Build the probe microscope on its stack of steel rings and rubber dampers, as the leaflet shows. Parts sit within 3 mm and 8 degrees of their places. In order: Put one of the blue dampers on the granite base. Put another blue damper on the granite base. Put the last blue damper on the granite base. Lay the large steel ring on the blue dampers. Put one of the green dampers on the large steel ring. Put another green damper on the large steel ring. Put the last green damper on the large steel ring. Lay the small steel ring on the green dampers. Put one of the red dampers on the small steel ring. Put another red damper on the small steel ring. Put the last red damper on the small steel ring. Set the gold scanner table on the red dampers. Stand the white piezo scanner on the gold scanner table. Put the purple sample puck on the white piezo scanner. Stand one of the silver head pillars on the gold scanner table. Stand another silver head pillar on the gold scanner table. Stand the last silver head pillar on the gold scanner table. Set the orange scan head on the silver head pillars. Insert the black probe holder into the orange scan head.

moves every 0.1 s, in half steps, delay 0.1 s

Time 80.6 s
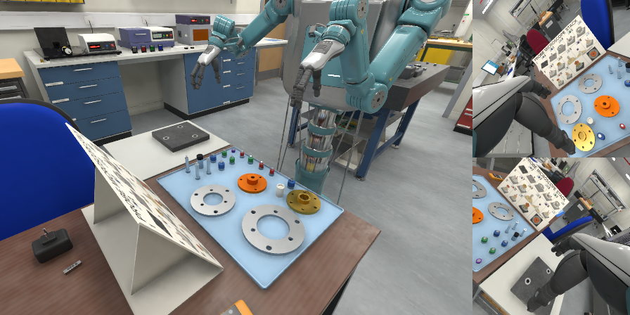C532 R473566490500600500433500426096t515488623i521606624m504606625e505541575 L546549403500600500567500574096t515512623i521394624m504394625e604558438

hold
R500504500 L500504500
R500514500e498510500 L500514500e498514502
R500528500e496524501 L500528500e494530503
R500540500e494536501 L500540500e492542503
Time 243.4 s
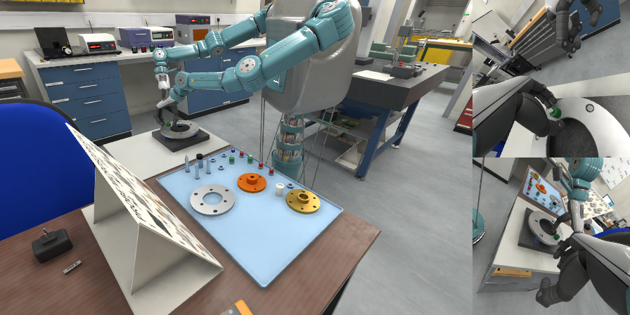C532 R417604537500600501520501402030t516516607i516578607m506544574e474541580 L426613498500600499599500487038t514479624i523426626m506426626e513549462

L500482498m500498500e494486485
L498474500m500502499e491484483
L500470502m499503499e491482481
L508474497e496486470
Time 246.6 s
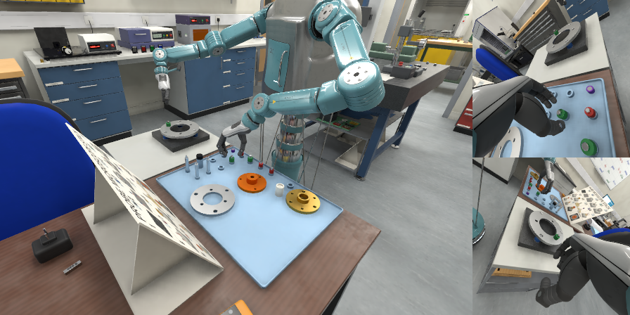C532 R417604537500600501520501402030t516516607i516578607m506544574e474541580 L499616442500600500599500487037t515479624i523426626m506426626e576540398

L500500500
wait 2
L496504501
L494512503
L497518505
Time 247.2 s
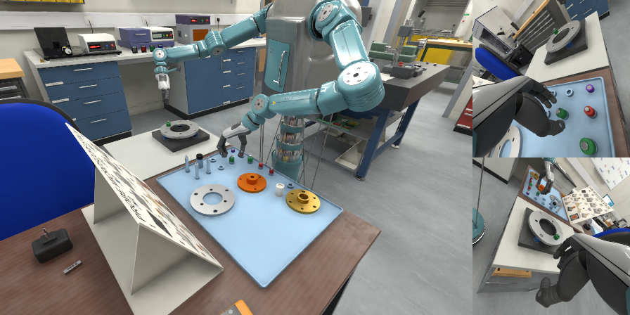C532 R417604537500600501520501402030t516516607i516578607m506544574e474541580 L499617442500600499599499487037t515479624i523426626m506426626e576540398

L498520502
L500518500
L500514500
L500508500
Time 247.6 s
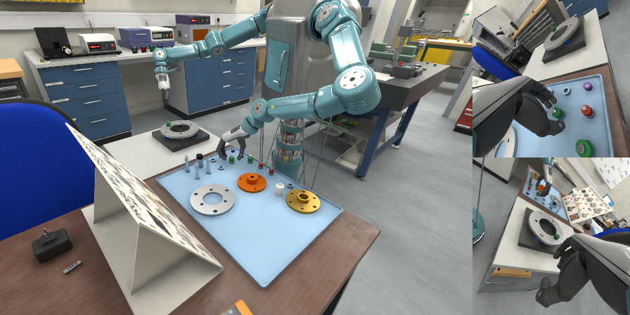C532 R417604537500600501520501402030t516516607i516578607m506544574e474541580 L498621443500600499599499487037t515479624i523426626m506426626e576543399

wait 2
Lt500499501i500503500m500504500
Lt500496501i500505500m500506500
Lt500496500i500505500m500506499
Lt500494500i500506500m500506500
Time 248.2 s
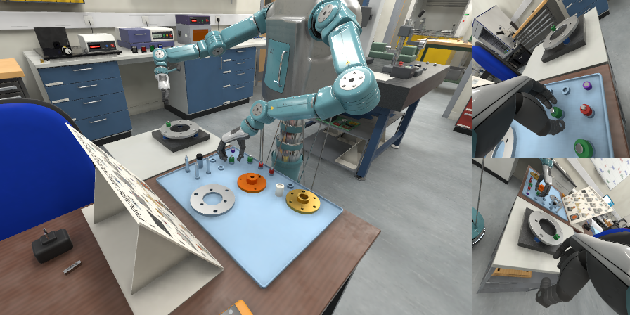C532 R417604537500600501520501402030t516516607i516578607m506544574e474541580 L498622443500600499599499487034t515478625i523429626m506429626e576543400

Lt500494500i500506500m500506500
Li500506500
Lt500495500i500506500m500506500
Lt500495500i500506500m500506500
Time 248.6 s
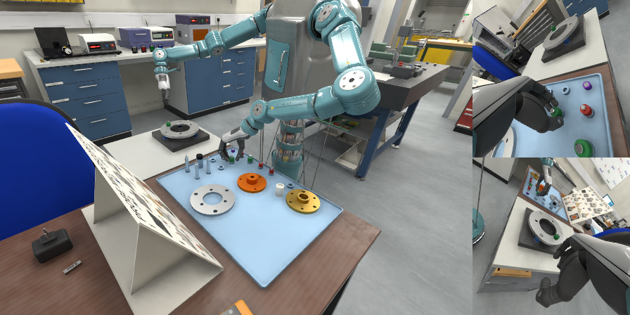C532 R417604537500600501520501402030t516516607i516578607m506544574e474541580 L498622443500600499599499487020t515472625i523436626m506436626e576543400

Lt500494500i500506500m500506500
Lt500499499i500502499m500501499
Lt500492497i500504498m500504497
L500502500t501485495i499507497m500506496
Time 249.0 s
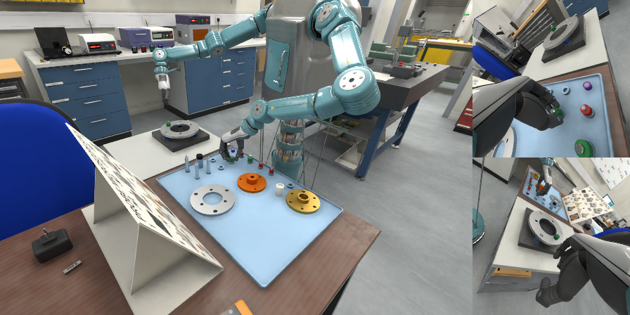C532 R417604537500600501520501402030t516516607i516578607m506544574e474541580 L498622443500600499599500487014t515469625i524440626m506441626e576543400

Lt502480493i498509497m500509496
Li498509497
hold
hold
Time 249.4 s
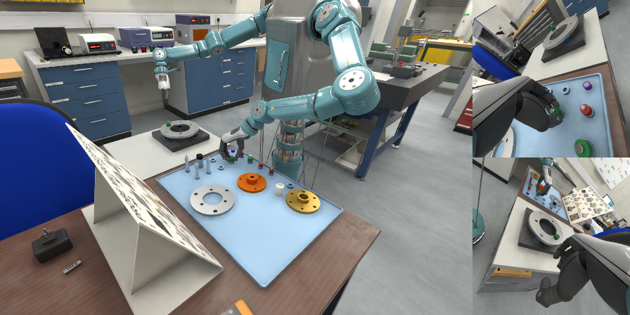C532 R417604537500600501520501402030t516516607i516578607m506544574e474541580 L498622443500600499599499487011t516467624i524440625m506441625e575543400

L500496502
L500492502
L500486500
L500482500
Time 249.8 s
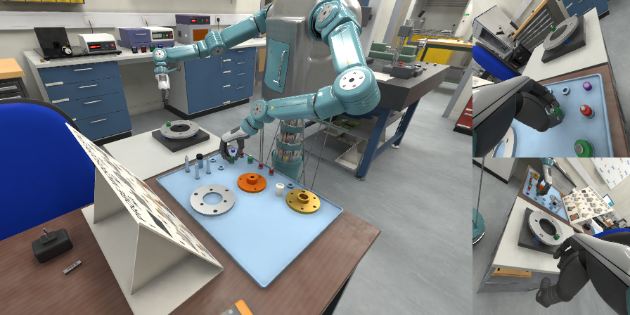C532 R417604537500600501520501402030t516516607i516578607m506544574e474541580 L498621443500600499599499487011t516467624i524440625m507441625e576543400

L500480500
L500476502
L494468503e493482491
L485462506
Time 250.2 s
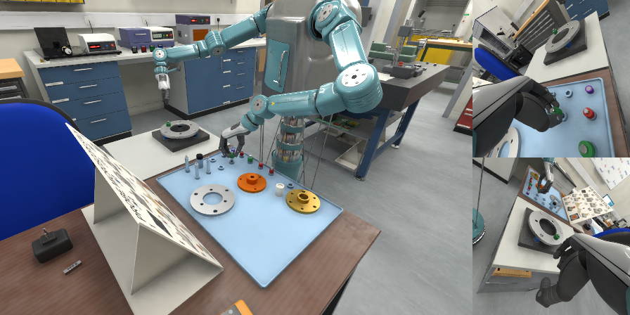C532 R417604537500600501520501402030t516516607i516578607m506544574e474541580 L498617443500600500599500487011t516467624i524440625m507441625e576541399

L474460514
L465460523
L456464529
L446470534
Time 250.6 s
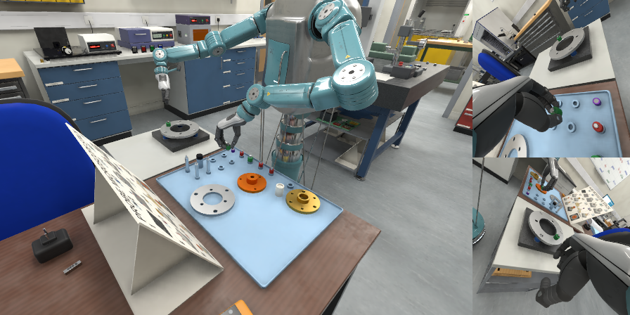C532 R417604537500600501520501402030t516516607i516578607m506544574e474541580 L493609446500600499599500487011t516467624i524440625m507441625e572540398

L437482540
L432492545
L430500547
L430502547
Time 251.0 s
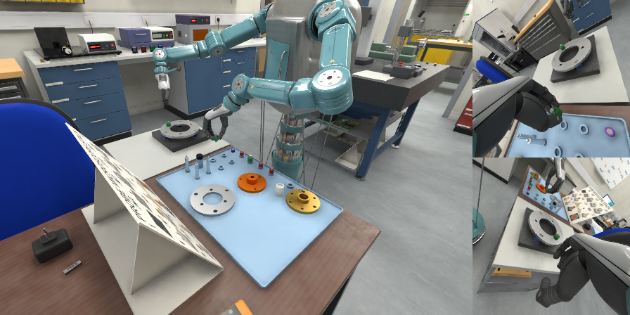C532 R417604537500600501520501402030t516516607i516578607m506544574e474541580 L481605454501600500599499487011t516467624i524440625m507441625e559545403

L430502547
L428502545500498502500e432514547
L430500547
L430498545
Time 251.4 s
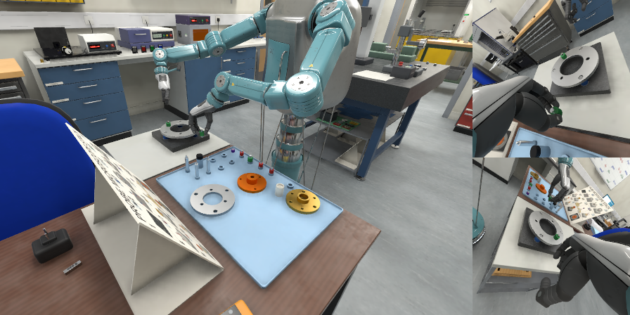C532 R417604537500600501520501402030t516516607i516578607m506544574e474541580 L466605464501600500599499487011t516467624i524440625m507441625e545550412

L434498544
L437500540
L445508537
L452516531
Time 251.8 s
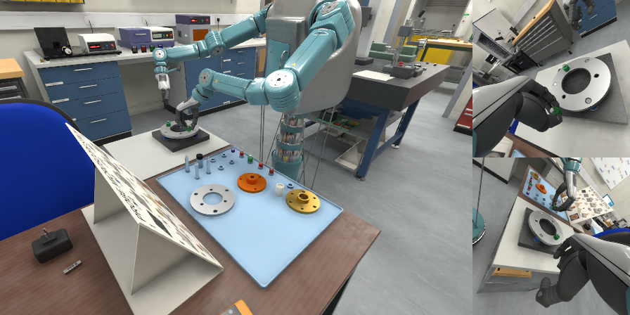C532 R417604537500600501520501402030t516516607i516578607m506544574e474541580 L452605473501600500599499487011t516467624i524440625m507441625e532551423

L460520528
L467520523
L482512513
L494504503
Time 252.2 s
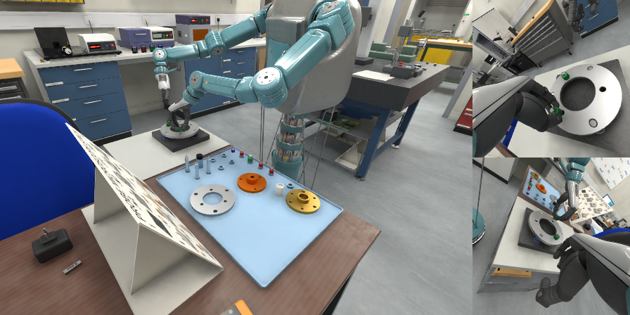C532 R417604537500600501520501402030t516516607i516578607m506544574e474541580 L443609479501600500599499487011t516467624i524440625m507441625e525552433

hold
L500500500
hold
Li498510496
hold
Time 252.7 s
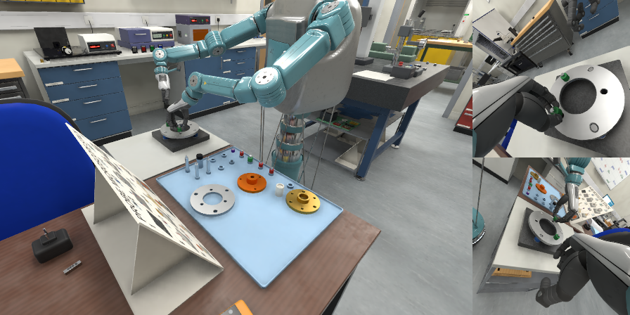C532 R417604537500600501520501402030t516516607i516578607m506544574e474541580 L442609479500600500599500487011t516467624i524440625m507441625e525552433

Lt502483495
L502502500
L502504500
L502504500
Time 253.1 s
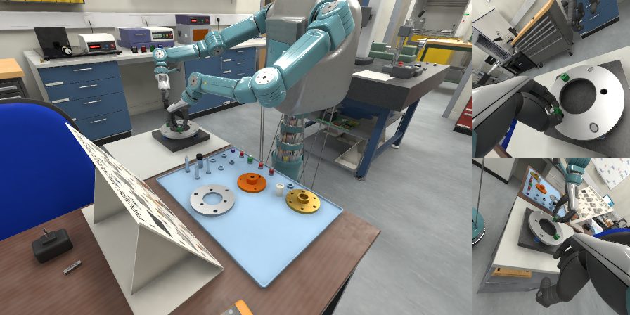C532 R417604537500600501520501402030t516516607i516578607m506544574e474541580 L442609479500600500599500487011t516467624i524440625m507441625e525552433

L502504500
L500506500
L500506500
L502506500
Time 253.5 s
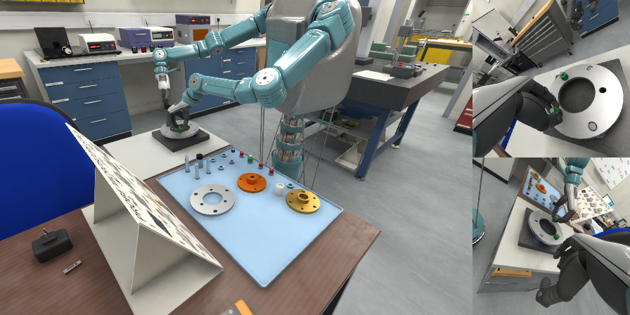C532 R417604537500600501520501402030t516516607i516578607m506544574e474541580 L442610479500600500599500487011t516467624i524440625m507441625e525553434

L502506500
L500506500
L500506500
L500506500
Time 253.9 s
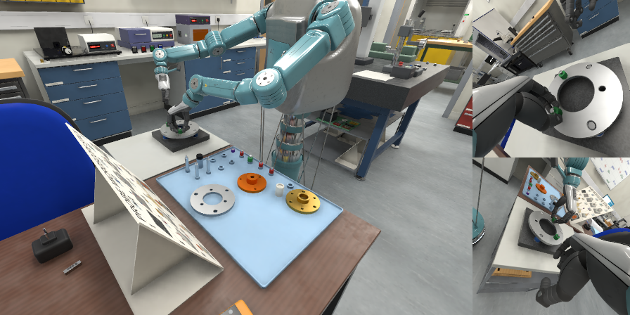C532 R417604537500600501520501402030t516516607i516578607m506544574e474541580 L443612479500600500599500487011t516467624i524440625m507441625e526553434

L500506500
L500506500
L500508500
L500500500
hold
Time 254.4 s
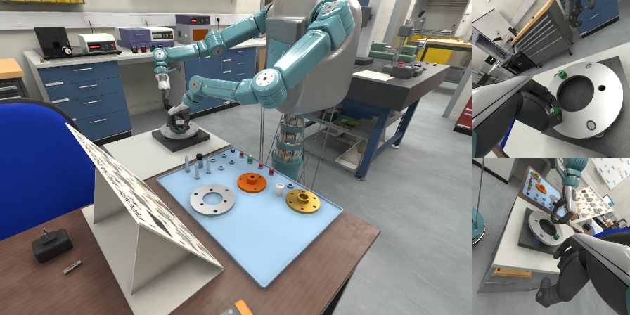C532 R417604537500600501520501402030t516516607i516578607m506544574e474541580 L443612479500600500599500487011t516468624i524441625m507441625e526553434

hold
hold
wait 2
Lt502486496i499508498m499506498
Lt501494498i499503499m500502499
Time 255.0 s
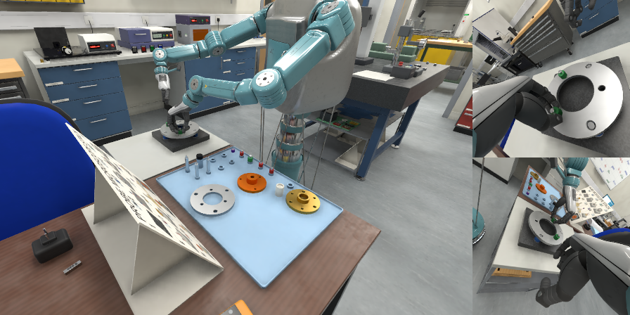C532 R417604537500600501520501402030t516516607i516578607m506544574e474541580 L443612479500600500599500487011t516467624i524441625m507441625e526553434

Lt500501500i500499500m500499500
Lt500501500
Lt500502500i500498500m500498500
Lt500502500i500498500m500497500
Lt500505500i500495500m500493500
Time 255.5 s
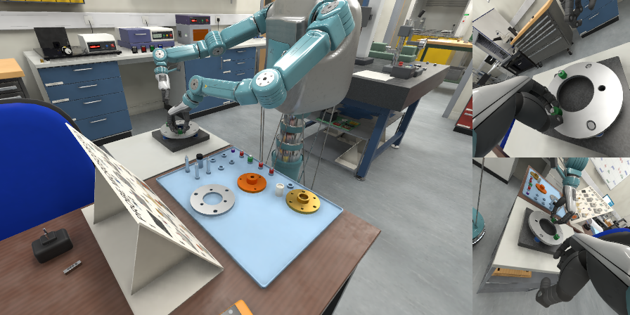C532 R417604537500600501520501402030t516516607i516578607m506544574e474541580 L443612479500600500599500487015t516470625i524439625m506440625e526553434

Lt500510500i500489500m500487500
Lm500489500
L502500500t500506500m500493500
Lm500498500
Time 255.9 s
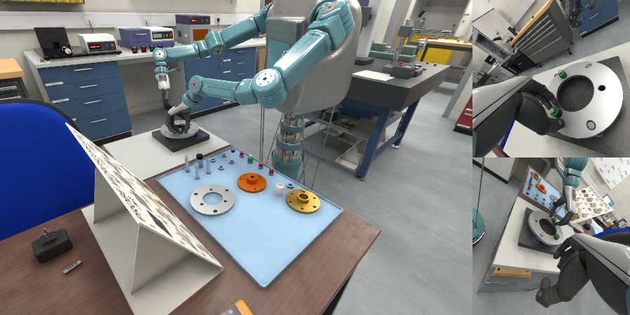C532 R417604537500600501520501402030t516516607i516578607m506544574e474541580 L443612479500600500599500487033t516478625i524429625m506429625e526553434

L500500500
hold
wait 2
L500496500
L500490500
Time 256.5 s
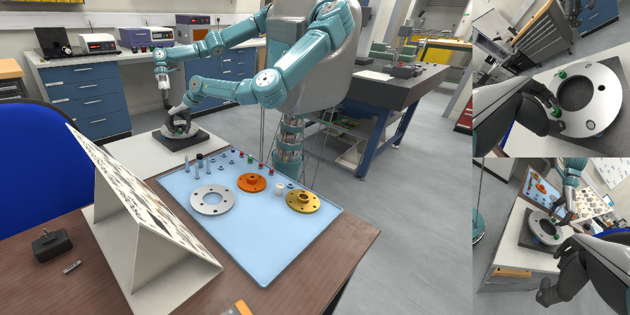C532 R417604537500600501520501402030t516516607i516578607m506544574e474541580 L443612479500600500599500487038t516480625i524427625m506427625e526554434

L500484498t500499500
L502478500
L502472500
L502472498
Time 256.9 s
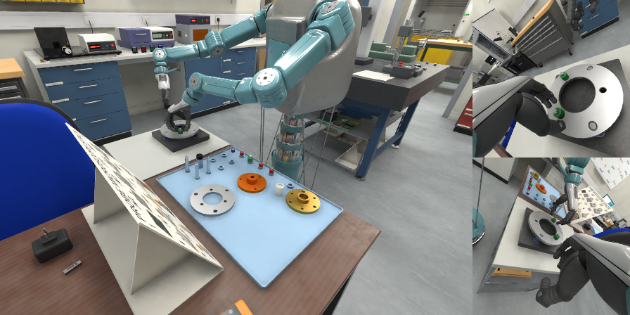C532 R417604537500600501520501402030t516516607i516578607m506544574e474541580 L443609479500600500599500487037t516479625i524427625m506427625e526553433

L515480492
L530488485
L541492480
L549492476
